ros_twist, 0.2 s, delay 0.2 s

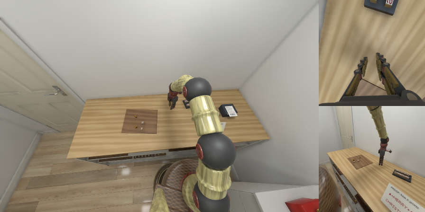R 651 254 922, 0 0 -100, -67 -74 0, 28. Base. Camera 48 214 1833, 53 14 -84, 26 -96 0

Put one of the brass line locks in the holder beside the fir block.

twist: {linear: {x: -0.139, y: 0.250, z: 0.002}, angular: {x: 0.00, y: -0.01, z: 0.22}}
gripper: {position: 0.028}
cmd_vel: {linear: {x: 0.000, y: 0.000}, angular: {z: 0.00}}
